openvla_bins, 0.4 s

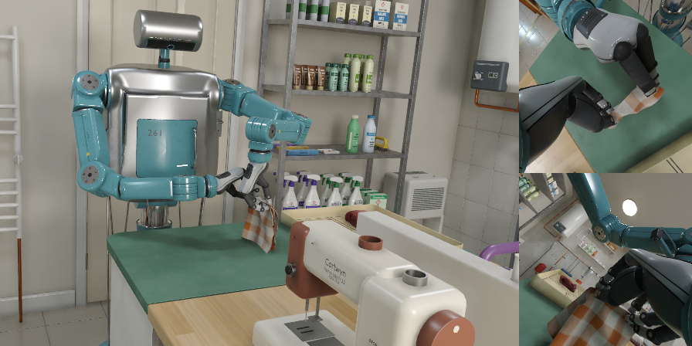R -20 59 1641, 68 54 49, 58 -81 9, 0, tips 14 33 124, 21 45 124, 4 46 125. L 15 91 1562, 49 75 45, 75 -62 22, 1, tips 15 -33 124, 21 -49 125, 5 -50 125. Base. Camera 1417, 7 -97 -21

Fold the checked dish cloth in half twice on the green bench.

116 139 123 134 131 118 0 128 128 128 128 128 128 128 128 128 115 139 124 126 128 129 0 128 128 128 128 128 128 128 128 128 128 128 128
